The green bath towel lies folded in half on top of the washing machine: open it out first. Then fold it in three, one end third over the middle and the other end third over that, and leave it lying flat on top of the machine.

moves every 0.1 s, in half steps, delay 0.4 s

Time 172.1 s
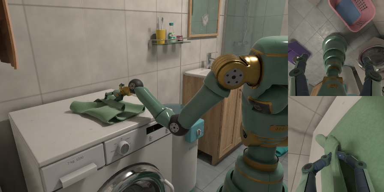C518 R454575476415544530553574541000t500493594i500504594e533587429 L605546332500600500400500507083t500550596i500451597e663526339

hold
hold
hold
hold
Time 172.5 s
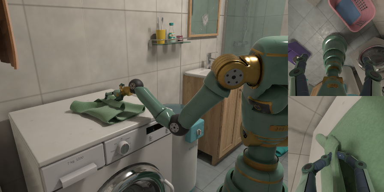C518 R454575476415544530553574541000t500493594i500504594e533587429 L605546332500600500400500507083t500550596i500451597e663526339

hold
hold
hold
hold
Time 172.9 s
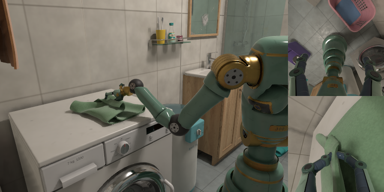C518 R454575476415544530553574541000t500493594i500504594e533587429 L605546332500600500400500507083t500550596i500451597e663526339

hold
hold
hold
hold
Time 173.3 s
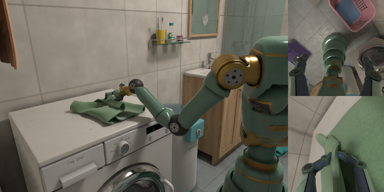C518 R454575476415544530553574541000t500493594i500504594e533587429 L605546332500600500400500507083t500550596i500451597e663526339

hold
R504500502503500499500
R504502502504502497500
R503502504504502497500
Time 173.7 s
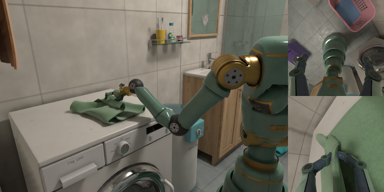C518 R454575476415544530553574541000t500493594i500504594e533587429 L605546332500600500400500507083t500550596i500451597e663526339

R503502504504502495500
R505502504505502494500
R505504504503502493500
R505504504503502495500
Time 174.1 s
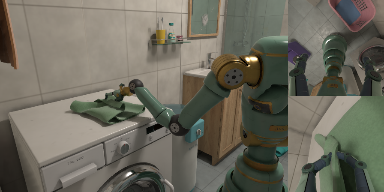C518 R454576476416544531554573542000t500494594i500504594e533587429 L605546332500600500400500507083t500550596i500451597e663526339

R506502505504502495500
R506502505505504494500
R505502507505504494500
R505504507504502495500
